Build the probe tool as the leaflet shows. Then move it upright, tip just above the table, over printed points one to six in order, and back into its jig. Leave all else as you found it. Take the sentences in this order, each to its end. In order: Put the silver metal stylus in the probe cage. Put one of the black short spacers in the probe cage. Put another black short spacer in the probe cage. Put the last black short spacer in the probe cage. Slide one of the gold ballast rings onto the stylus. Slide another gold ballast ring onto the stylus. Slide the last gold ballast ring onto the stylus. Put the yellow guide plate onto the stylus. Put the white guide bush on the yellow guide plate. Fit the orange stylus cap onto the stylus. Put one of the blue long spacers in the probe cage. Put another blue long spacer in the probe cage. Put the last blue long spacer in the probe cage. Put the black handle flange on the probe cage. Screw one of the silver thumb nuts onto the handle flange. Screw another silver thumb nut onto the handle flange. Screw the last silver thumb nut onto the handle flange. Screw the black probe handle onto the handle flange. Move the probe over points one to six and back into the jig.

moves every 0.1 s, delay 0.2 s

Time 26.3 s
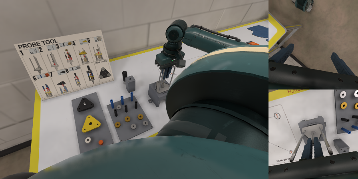C549 R536599359500600501410501457007e598552319 L393595209501600500454500411110e405534135 E455549

hold
hold
hold
hold
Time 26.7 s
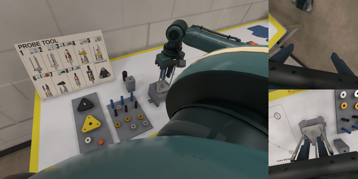C549 R536599359500600501410501457022e598552319 L393595209501600500454500411110e405534135 E455549

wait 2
R500497500
R499492500
R499485500
R500477500
R500469500
R499463499
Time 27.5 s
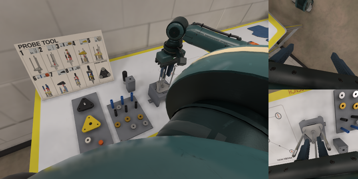C549 R536597359500600501410501457022e598552319 L393595209501600500454500411110e405534135 E455549

R495460497
R490462494499500500510
R477475488
R466489481500500500500
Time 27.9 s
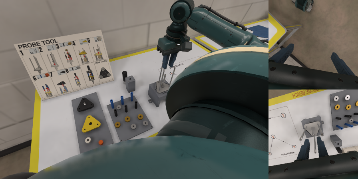C549 R535583359500600501410501457022e596549322 L393595209501600500454500411110e405534135 E455549

R460497478
R459500478
R460505478
R462512478
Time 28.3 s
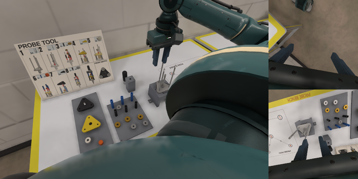C549 R522573351500600501410501457032e591539330 L393595209501600500454500411110e405534135 E455549

R467523481e476475516
R473533486
R484541493
R493546497e487496507
